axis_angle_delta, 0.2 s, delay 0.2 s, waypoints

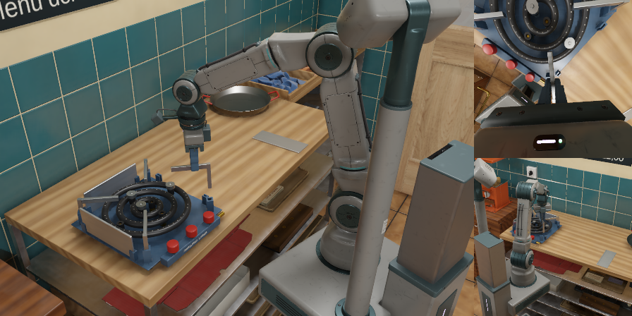R 432 211 163, 1 -1 -100, 85 -53 1, 7. Base. Camera -450 825 845, 64 -56 -53, -66 -76 0

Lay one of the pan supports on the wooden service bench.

position: 8.3 -6.7 0.7; rotation: -0.46 -0.66 -0.59 10.9; gripper: 0.0
base: -0.1 0.0 0.0
